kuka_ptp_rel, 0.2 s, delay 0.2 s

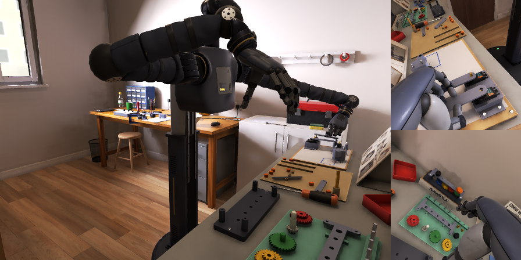R joints 106 89 -86 124 -100 77 -144, 448 -376 314, 0 0 -100, 100 0 0, 96, tips 15 -12 123, 21 106 124, 4 106 125, -13 107 122, -28 104 102. L joints 66 53 -75 43 116 -101 -95, 481 450 67, -33 2 -94, 1 100 2, 7, tips 18 -32 107, 18 -61 108, 6 -45 63, -10 -43 56, -22 -42 51. Torso joints 727. Base. Camera 646 -942 388, -57 79 -22, 81 59 0

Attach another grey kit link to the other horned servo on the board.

R: PTP_REL {A1 -0.05, A2 -0.08, A3 -0.05, A4 -0.14, A5 -0.02, A6 -0.06, A7 -0.04}
L: PTP_REL {A1 -0.41, A2 0.73, A3 0.29, A4 1.26, A5 -0.04, A6 1.17, A7 -0.18}
L: GRIP(0.0)
